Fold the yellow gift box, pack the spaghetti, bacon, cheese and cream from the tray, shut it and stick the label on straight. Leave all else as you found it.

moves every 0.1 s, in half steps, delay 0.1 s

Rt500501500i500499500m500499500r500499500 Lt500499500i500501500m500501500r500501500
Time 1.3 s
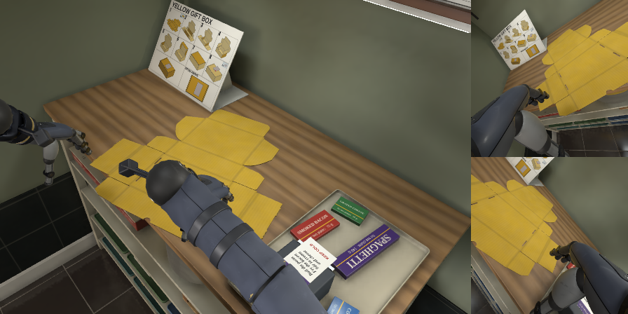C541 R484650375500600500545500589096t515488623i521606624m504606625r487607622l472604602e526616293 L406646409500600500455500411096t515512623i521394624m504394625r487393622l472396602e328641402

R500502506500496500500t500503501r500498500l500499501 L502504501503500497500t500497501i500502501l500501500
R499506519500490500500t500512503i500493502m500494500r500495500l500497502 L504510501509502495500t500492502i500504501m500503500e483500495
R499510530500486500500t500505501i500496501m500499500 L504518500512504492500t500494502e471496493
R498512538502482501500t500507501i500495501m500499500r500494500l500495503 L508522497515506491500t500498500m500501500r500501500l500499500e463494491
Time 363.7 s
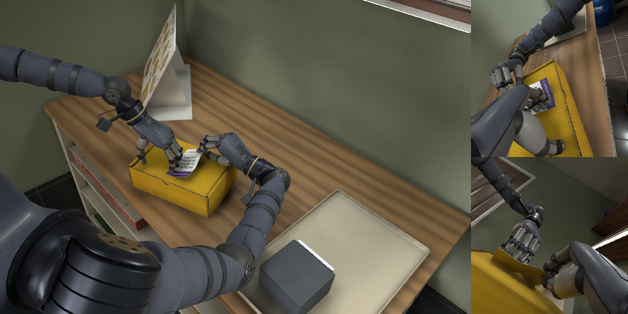C541 R481664446423539550463408515000t515541623i524551625m507551624r490543556l478542551e500658350 L451668435493600501403493525065t515493624i521413625m504413625r488412621l473411609e356595439

hold
L500502500
hold
Rt501510497i498495499m499494497
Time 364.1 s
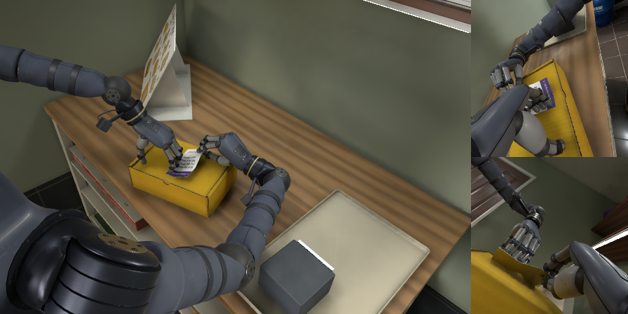C541 R481664445423539550463408515000t515541624i524551625m507551624r490543556l478542551e500658350 L451668435493600501403493525065t515493624i521413625m504413625r488412621l473411609e356595439

R500496500t500503499i499498499m499498499 L500504500m500500501
R500494500t500499500i500501500m500501500
R503494499t500498500i501502500m500502500
R504494500t500497500i501504500m501503500
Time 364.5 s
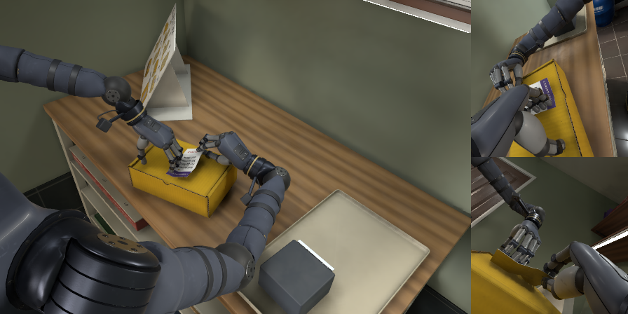C541 R481664445423539550463408515000t516539624i524552625m507552625r490543556l478542551e500658350 L451668435494600502403494525065t515493624i521413625m504413625r488412621l473411609e356595439

Rt500496500i500505500m500504500
Rt499490500i500510500m500511500r500498504l501498502
R504498501t499489500i500509501l500499503
R508498501t499490500r500498507l501498505
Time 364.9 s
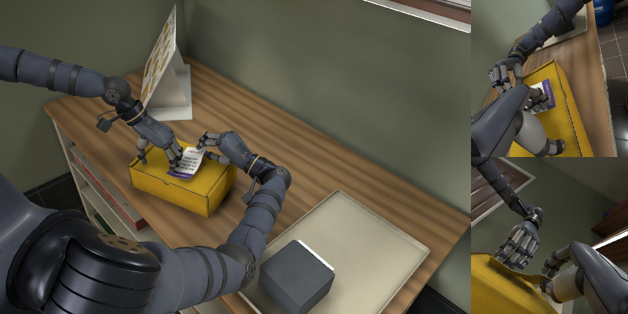C541 R482663445423539550463408515013t516532624i524560625m507560625r490542558l478541552e500658350 L451668435494600502403494525064t515493624i521413625m504414625r488413621l473411609e356595439

R513498501t499493500m499502501l500499503
R517498500t498496500i500502500m499501501r500500504l501498503
R520496497r500500502l501499503
R523496496t497499500m500501500r500500502 Lm500501500
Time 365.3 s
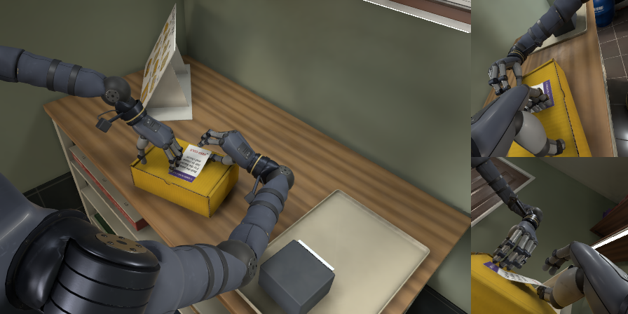C541 R484663445423539550463408515027t516523624i524564626m506565626r490541564l479539557e501657350 L451668435494600502403494525065t515493624i521413625m504412626r488413621l473411609e356595439

R524496494t497500500r500500502
R525496491i500501500m500502500l500500501
R527494487t499503500m500501500
R526490484t501503500i500502500m500502500 L498502499m500501500
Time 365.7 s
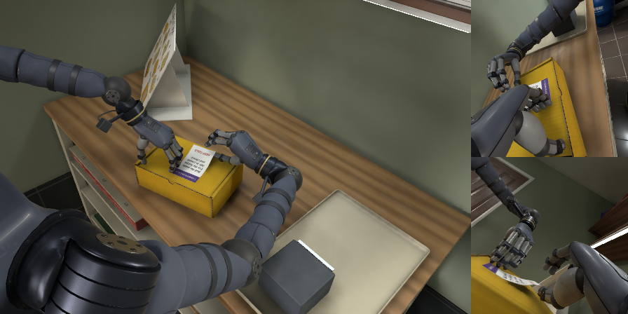C541 R489662444423539550463408515028t513522624i524565626m506566626r490540566l479539559e503656350 L451668435494600502403494525065t515493624i521413625m504413625r488413621l473411609e356595439

R527484481t501503500
R529482477t501501500i500503500m500502500
R529478477t501500500
R529478477t501498500i500502500m500502500
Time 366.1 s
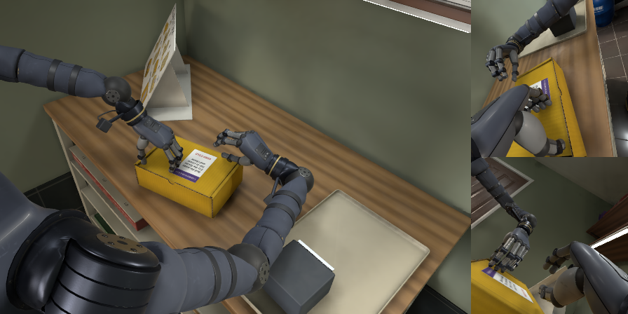C541 R496658439423539550463408515027t514525624i524568626m506568626r490541566l479539559e507655347 L451668435494600502403494525065t515493624i521413625m504413625r488413621l473411609e356595439

R528478474498502499500
R529476471496504499500t500497500i500502500m500503500
R531474467495506496500e525506454 Lm500502500
R528472462491510494500t500497500i499503500m500503500
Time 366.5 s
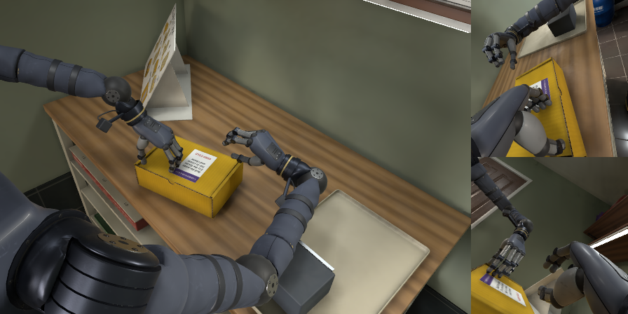C541 R502653434424541551462409518032t515523624i524570626m506570626r490541566l479539559e510656342 L451668435494600501403494525065t515493624i521413625m504413625r488413621l473411609e356595439

R525470458490514492500t500498500
R523470458489514491500t500497500i500503500m500502500
R523470460489516491500t500498500m500502500
R522472461489516491500t500498500i500502500m500502500
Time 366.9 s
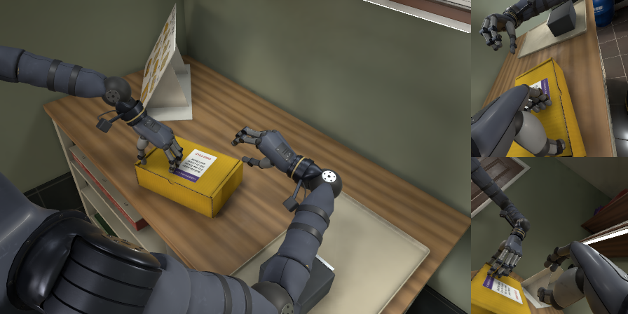C541 R508647425433550554459414529038t515520624i524573626m506573626r490541566l479539559e516658328 L451669435494600501403493525065t515493624i521413625m504413625r488413621l473411609e356595439

R519474463488516493500
R515476467488514493500t500498500i500502500m500502500 Lm501501500
R511482472492512493500i500501500
R511486478493510495500
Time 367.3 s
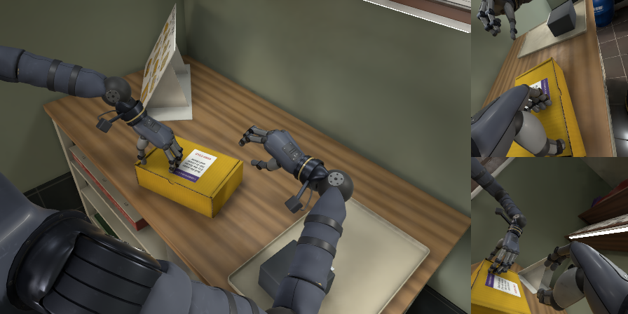C541 R512642417443559557458419541042t515518624i524575626m506575626r490541566l479539559e521657316 L451669435494600501403493525064t515493624i521413625m504414625r488413621l473411609e356595439

R505492487
R501498496498500499500
hold
hold
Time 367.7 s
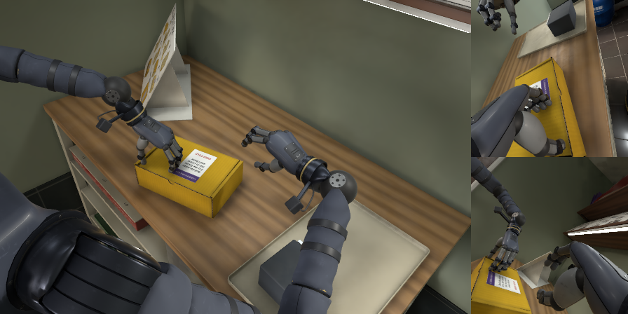C541 R514641415446562557458421545043t515518624i524576626m506576626r490541566l479539559e523656311 L451669435494600501403493525064t515493624i521413625m504414625r488413621l473411609e356595439

Lm500500501
L503502499501502503500
L506502500500504504500m499500501
L510502502502504505500
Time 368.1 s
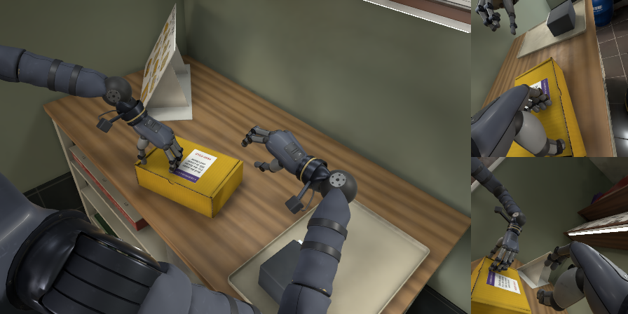C541 R513641415445562557458421545043t515518624i524576626m506576626r490541566l479539559e523656311 L452668435493600502404492526064t515493624i521413625m504415625r488413621l473411609e357595439

L514504502502506505500
L517504500501506507500m500496500
L518504499i500498500
L519506497501502503500m500494500
